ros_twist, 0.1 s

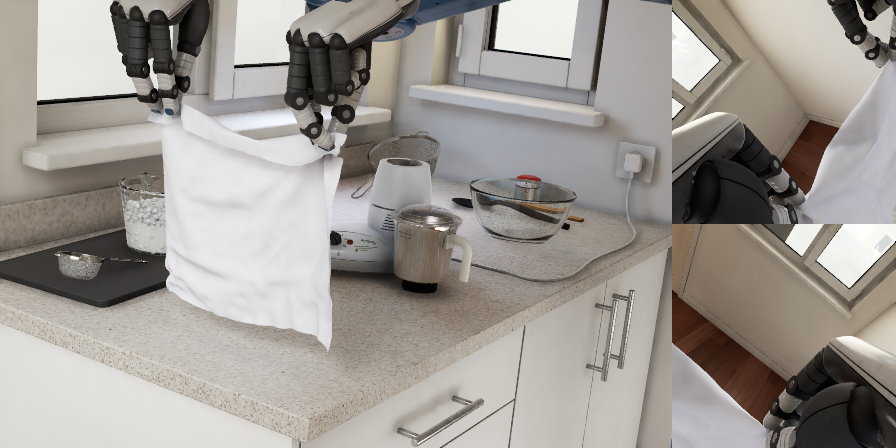R 617 -690 328, 0 0 -100, 100 5 0, 0, tips 21 56 178, 34 72 178, 9 72 179, -15 61 80, -31 59 72. L 626 -419 327, 0 0 -100, -88 47 0, 0, tips 21 -55 178, 34 -71 178, 9 -73 179, -14 -61 79, -31 -60 72. Camera 1674 309 532, -81 -54 -24, -57 82 8

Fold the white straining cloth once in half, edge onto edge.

right_twist: {linear: {x: 0.000, y: 0.000, z: 0.000}, angular: {x: 0.00, y: 0.00, z: 0.00}}
right_gripper: {position: 0.000}
right_thumb: {thumb_x: 0.000, thumb_y: 0.000, thumb_z: 0.000}
right_index: {index_x: 0.000, index_y: 0.000, index_z: 0.000}
right_middle: {middle_x: 0.000, middle_y: 0.000, middle_z: 0.000}
right_ring: {ring_x: 0.000, ring_y: 0.000, ring_z: 0.000}
right_little: {little_x: 0.000, little_y: 0.000, little_z: 0.000}
left_twist: {linear: {x: 0.000, y: 0.000, z: 0.000}, angular: {x: 0.00, y: 0.00, z: 0.00}}
left_gripper: {position: 0.000}
left_thumb: {thumb_x: 0.000, thumb_y: 0.000, thumb_z: 0.000}
left_index: {index_x: 0.000, index_y: 0.000, index_z: 0.000}
left_middle: {middle_x: 0.000, middle_y: 0.000, middle_z: 0.000}
left_ring: {ring_x: 0.000, ring_y: 0.000, ring_z: 0.000}
left_little: {little_x: 0.000, little_y: 0.000, little_z: 0.000}
